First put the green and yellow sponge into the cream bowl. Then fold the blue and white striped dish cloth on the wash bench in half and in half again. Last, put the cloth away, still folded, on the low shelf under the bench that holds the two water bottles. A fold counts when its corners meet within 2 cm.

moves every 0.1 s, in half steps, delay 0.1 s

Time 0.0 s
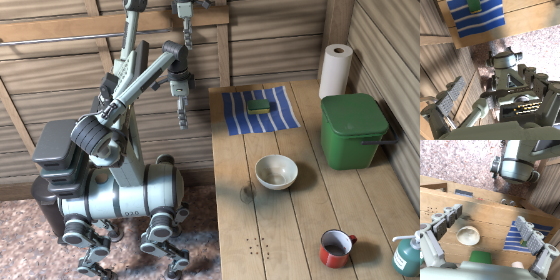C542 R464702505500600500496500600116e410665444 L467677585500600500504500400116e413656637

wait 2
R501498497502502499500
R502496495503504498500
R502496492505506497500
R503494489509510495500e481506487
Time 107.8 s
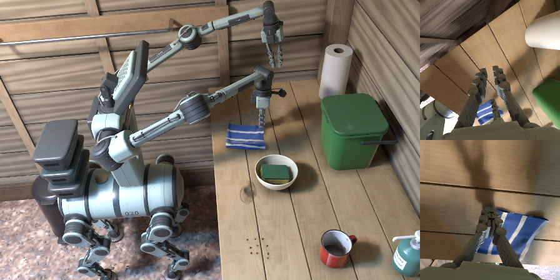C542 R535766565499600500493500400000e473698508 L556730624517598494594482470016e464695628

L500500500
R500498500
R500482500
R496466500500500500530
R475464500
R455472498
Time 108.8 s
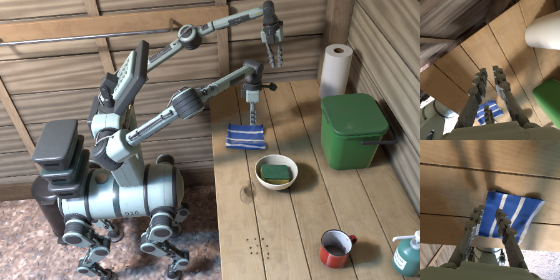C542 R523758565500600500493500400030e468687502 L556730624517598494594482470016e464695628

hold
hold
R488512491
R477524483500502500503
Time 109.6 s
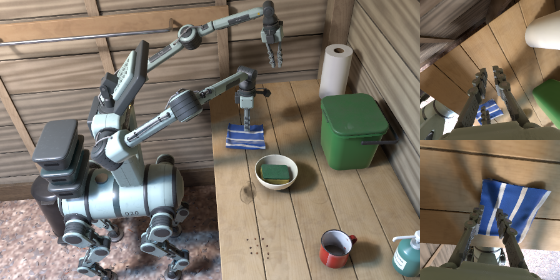C542 R519764561500600500492500400032e467686496 L556730624517598494594482470016e464695628

R497514499
R499506498500500500497
R499506498498500501490
R500504500499500503490
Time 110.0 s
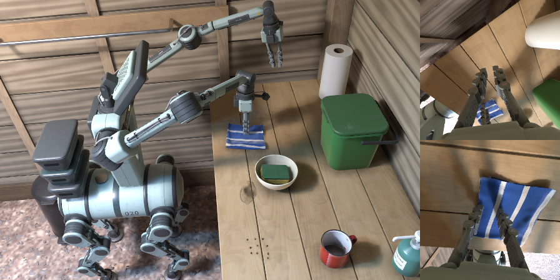C542 R518766561500600500492500400033e468686495 L556730624517598494594482470016e464695628

R500506500499500503490
R499506498500500500500
hold
R499504498498500501495
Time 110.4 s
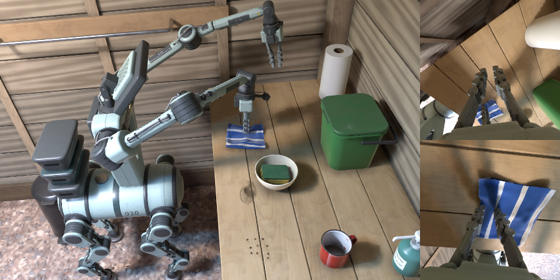C542 R518766561500600501491501400024e468686495 L556730624517598494594482470016e464695628

hold
R500506500
hold
hold
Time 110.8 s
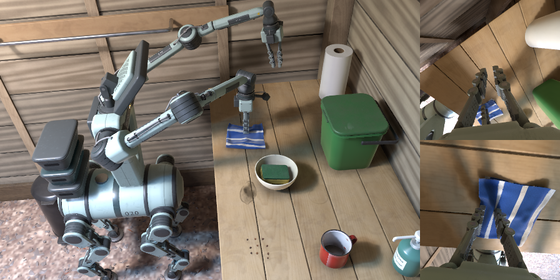C542 R518766561500600500491500400019e468686495 L556730624517598494594482470016e464695628

hold
R499504498498500501493
hold
R499504498500500500493
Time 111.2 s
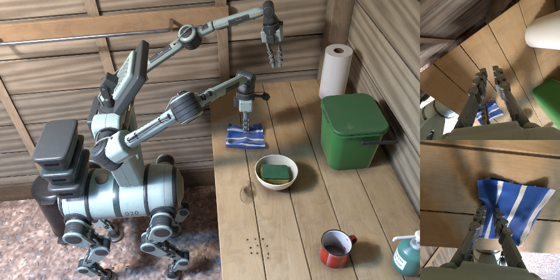C542 R518766561500600500491500400013e468686495 L556730624517598494594482470016e464695628

R500504500500500500505
R502504499500500500495
hold
R500504500498500501495
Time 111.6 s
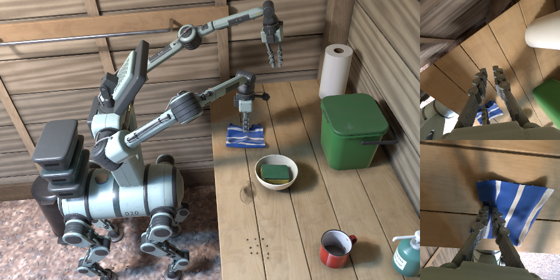C542 R518766561500600500491500400009e468686495 L556730624517598494594482470016e464695628

R500504500498500501494
hold
hold
hold
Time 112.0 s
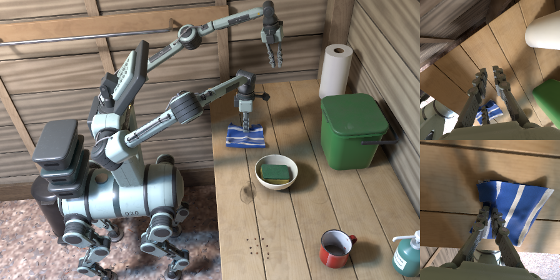C542 R518766561500600500491500400008e468686495 L556730624517598494594482470016e464695628

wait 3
R499480494
R499456489
R500440488
R499434487
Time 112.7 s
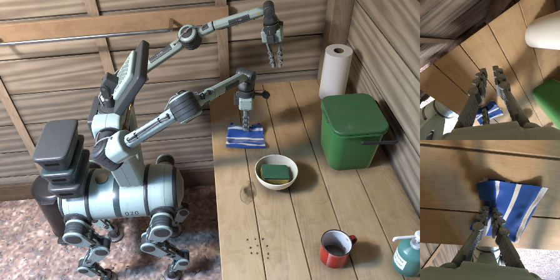C542 R518760559500600500491500400008e466683494 L556730624517598494594482470016e464695628

R499432487
R497432486
R488434486e477472492
R482438485500498500500e475470489
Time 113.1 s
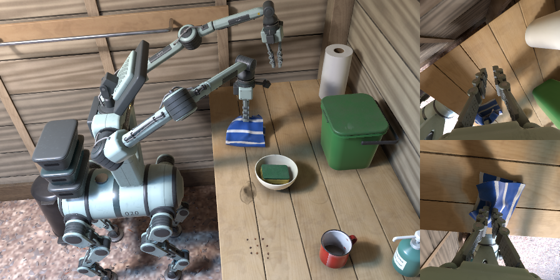C542 R517745556500600500491500400008e462678492 L556730624517598494594483470016e464695628

R480452484500488500500
R478468485500476500500
R477478488500470500500
R475482489498468501500
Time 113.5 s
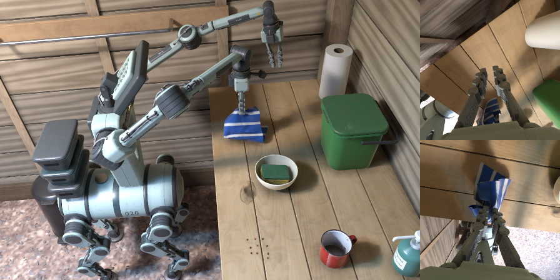C542 R513735553500600500504500400008e458674487 L556730624517598494594483470016e464695628

R473484488498468501500
R471484489501466502500
R465488487501466502500
R465488487500468500500
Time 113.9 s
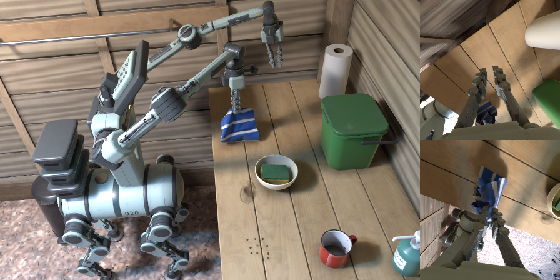C542 R506731550500600500529500404007e456673481 L556730624517598494594482470016e464695628

R465488487500468500500
R465488487498468501500
R465488487498468501500e486496478
R465488487501468502500e486496478
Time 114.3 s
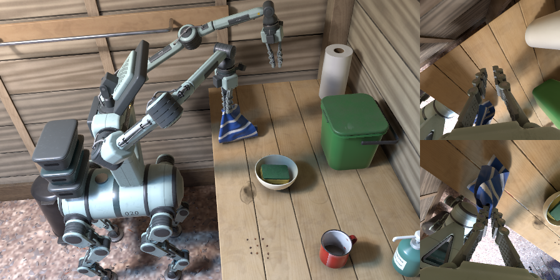C542 R499729548500600500550500413007e454673476 L556730624517598494594482470016e464695628

R468488488501468502500
R471488489500470500500
R477492492498478501500
R485496494499486503500
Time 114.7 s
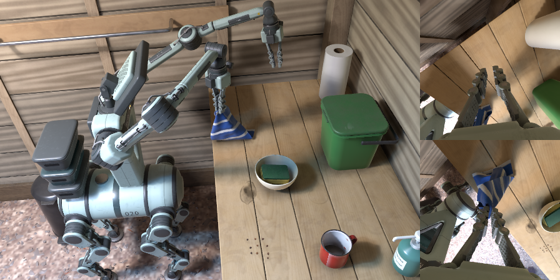C542 R492726545501600500569500428007e451672471 L556730624517598494594483470016e464696628

R494500497
hold
hold
hold
R500500500500500500500
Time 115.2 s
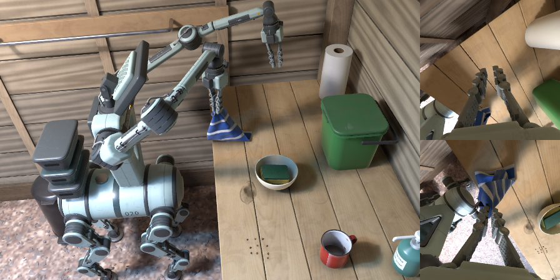C542 R490726544499600500574500433007e451673470 L556730624517598494594482470016e464696628

hold
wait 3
L491506480501500502508
R499500498499498498500 L481512458502502503500
R497500495 L470514439503502505500
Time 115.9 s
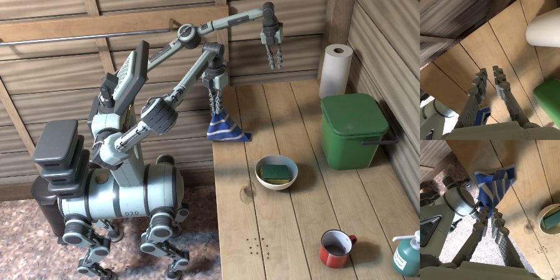C542 R490726544500600500574500433007e451673470 L554731620516599495594483470016e464695629

R499500494499496498500 L462520425502502508500e483476507
R499500494 L458522418502502508500
R497500495500496500500 L458522418502502508500
R497502495499496498500 L458522418500504509500
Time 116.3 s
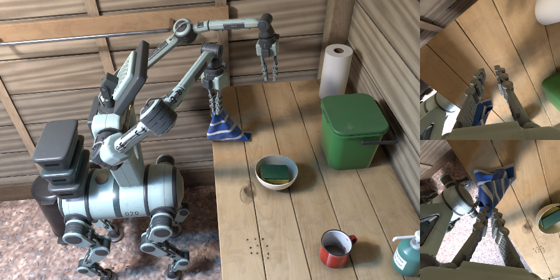C542 R489726543501600499576499434007e450673468 L546735604511599497594489468024e460690631

R499502494 L460522417501504511500
R499500494499498498500 L460522417503502510500
R499500494499496498500 L459522420502502508500
R497500495497496499500 L460524421500502509500e500490472
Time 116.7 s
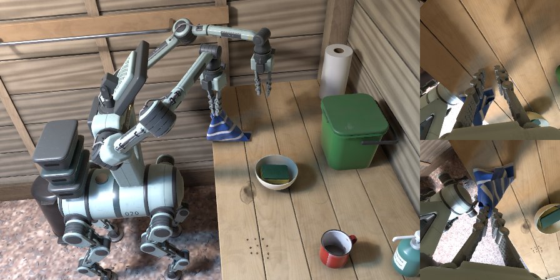C542 R489726542502600498577497436007e450673467 L537741585504600499594496466024e460688627

R497502495498496501500 L462526428499502507500e505492472
R498502492500496500500 L466524434500502504500
R498502492499496498500 L470524443
R498502492499496498500 L472524447
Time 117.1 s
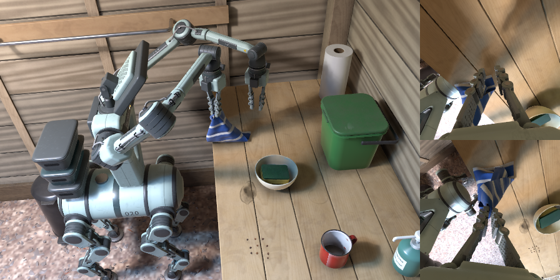C542 R489726540503600498579496439007e450673466 L529746569500600500594500465024e461686621

R497502490499496498500 L472526449
R498502492499496498500 L475524455
R499500494500496500500 L478518462
L488510479
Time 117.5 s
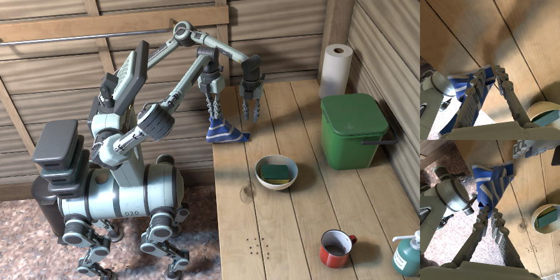C542 R488727538504600497581495442007e449673464 L523751559500600500594500465024e462686618

R499500498
hold
hold
hold
R500500500502494499500 L495518498500492500500
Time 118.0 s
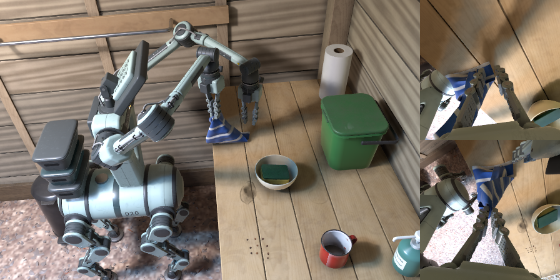C542 R488727538504600497581495442007e449674463 L522752557500600500594500465024e462686617

R500502500504488500500 L491536496500486500500e500500500
R500502500506484503500 L490544494500482500500
R499502498508480502500 L490542494500482500500
R499500498507482501500 L492536498500490500500
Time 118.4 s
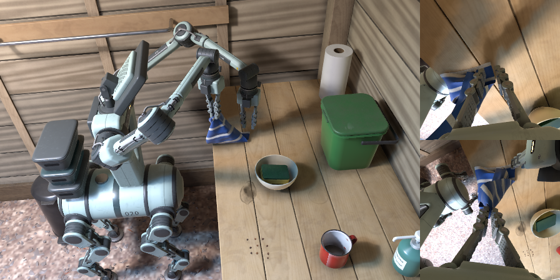C542 R488727538503600500586498448007e449675462 L520759556500600500596500474024e462687617

R500500500505488502500 L496528497
L499524498
L498524501500500500493
L497514502
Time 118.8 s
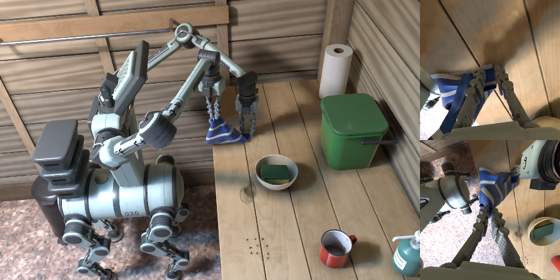C542 R488727538502600505590500457007e450678459 L519766556500600500598500478024e463689618

L497508502500500500487
L497508502
L497508502500500500493
L494506501
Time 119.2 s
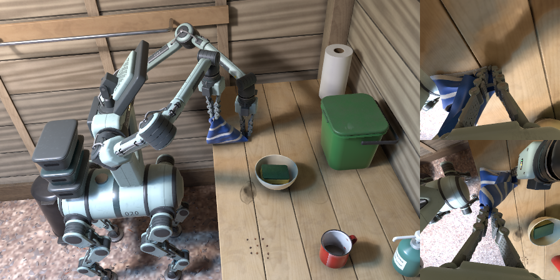C542 R488727538502600505590500457007e450678459 L518767556500600500598500478011e463689618

L496506500
L496506500500500500495
L494506501
hold
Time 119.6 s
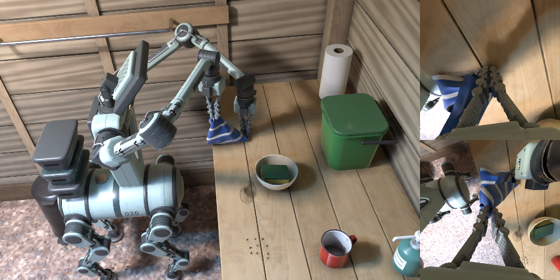C542 R488727538502600505590500457007e450678459 L517767556500600500598500478003e463688619

hold
hold
R501498502502498499500 L511486503502510499500
R501494506505494497500 L525466504503520496500
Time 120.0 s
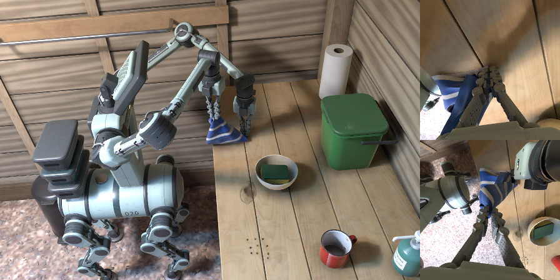C542 R488727538502600505590500457007e450678459 L517767556500600500597500477002e463688619

R501490511508492493500 L538446506505526493500
R502486515511492491500 L543434508507530492500e494484478
R501484518512492493500 L543430511506532490500
R502486520512492493500 L540434510505534488500
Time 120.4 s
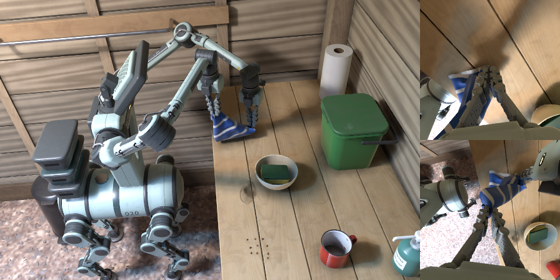C542 R488725541507599512593498462006e449678457 L526754558506600503590496457002e462687616

R504486523510492494500e496498497 L538436511505534488500
R505484525510492494500 L536434512505534488500
R505480529512492493500 L533432514503534489500
R505478534512492493500 L533432514503532489500
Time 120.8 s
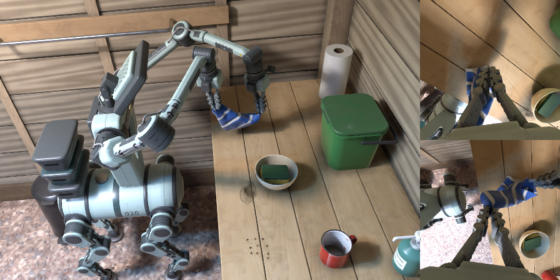C542 R489721546511597521595497468006e449678457 L534739560515599504575491435002e461684614

R505476538512492493500 L531432515503532489500
R505478538512490493500 L530430513502534487500
R506480536513490495500 L528428514500534488500
R506480531513492495500 L527426515499532489500
